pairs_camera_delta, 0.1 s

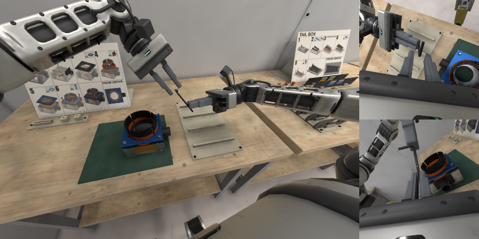R 39 -49 382, -96 22 -16, -23 -33 92, 5. L -18 -94 352, 61 69 40, -76 65 4, 22. Base. Head -22 45. Camera 401, 0 -71 -71

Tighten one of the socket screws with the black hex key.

R: position x=+0 y=+0 z=+0 grip=-4 | L: position x=+17 y=+19 z=+12 | base forward=+0 left=+0 turn_left=+0.0 | head pan=+0.2 tilt=+0.0
